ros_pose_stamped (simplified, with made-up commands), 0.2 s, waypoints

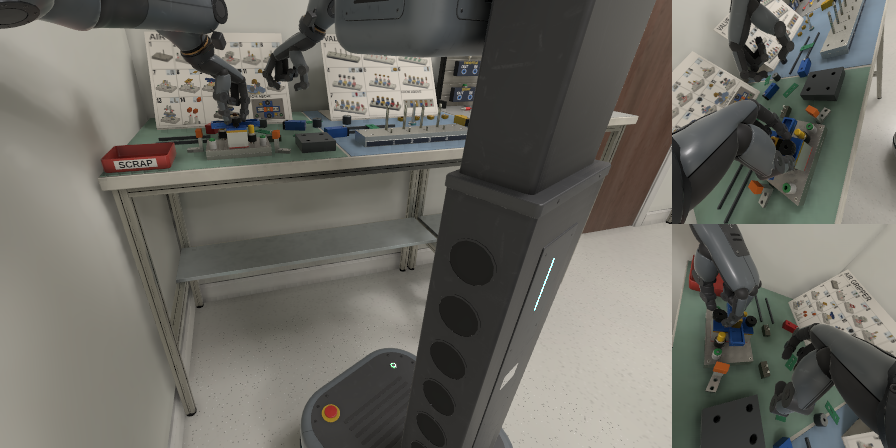R 511 -29 987, 1 1 -100, 89 46 1, 21, tips 17 21 108, 26 72 109, 6 44 75, -13 40 67. L 495 131 945, -1 0 -100, -47 88 1, 11, tips 15 -29 123, 25 -69 126, 6 -44 68, -13 -40 60. Base. Camera -277 454 1104, 68 -55 -48, -63 -78 1
right_pose: {position: {x: 0.5105, y: -0.0287, z: 0.9868}, orientation: {x: 0.518, y: 0.855, z: 0.005, w: 0.001}}
right_gripper: {position: 0.0208}
right_thumb: {thumb_x: 0.0173, thumb_y: 0.0207, thumb_z: 0.1077}
right_index: {index_x: 0.0263, index_y: 0.0720, index_z: 0.1087}
right_middle: {middle_x: 0.0056, middle_y: 0.0440, middle_z: 0.0749}
right_ring: {ring_x: -0.0131, ring_y: 0.0403, ring_z: 0.0666}
left_pose: {position: {x: 0.4947, y: 0.1307, z: 0.9447}, orientation: {x: 0.243, y: -0.970, z: -0.003, w: 0.003}}
left_gripper: {position: 0.0110}
left_thumb: {thumb_x: 0.0149, thumb_y: -0.0287, thumb_z: 0.1233}
left_index: {index_x: 0.0255, index_y: -0.0686, index_z: 0.1256}
left_middle: {middle_x: 0.0056, middle_y: -0.0438, middle_z: 0.0678}
left_ring: {ring_x: -0.0132, ring_y: -0.0399, ring_z: 0.0597}
base: {forward: 0.0000, left: 0.0000, turn_left: 0.000}

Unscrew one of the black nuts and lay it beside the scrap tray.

right_pose: {position: {x: 0.5109, y: -0.0289, z: 0.9870}, orientation: {x: 0.518, y: 0.855, z: 0.005, w: 0.001}}
right_gripper: {position: 0.0204}
right_thumb: {thumb_x: 0.0173, thumb_y: 0.0212, thumb_z: 0.1078}
right_index: {index_x: 0.0260, index_y: 0.0721, index_z: 0.1087}
right_middle: {middle_x: 0.0056, middle_y: 0.0440, middle_z: 0.0750}
right_ring: {ring_x: -0.0131, ring_y: 0.0403, ring_z: 0.0667}
left_pose: {position: {x: 0.4966, y: 0.1293, z: 0.9456}, orientation: {x: 0.023, y: -1.000, z: 0.002, w: 0.005}}
left_gripper: {position: 0.0154}
left_thumb: {thumb_x: 0.0148, thumb_y: -0.0254, thumb_z: 0.1233}
left_index: {index_x: 0.0255, index_y: -0.0716, index_z: 0.1256}
left_middle: {middle_x: 0.0056, middle_y: -0.0438, middle_z: 0.0680}
left_ring: {ring_x: -0.0133, ring_y: -0.0399, ring_z: 0.0600}
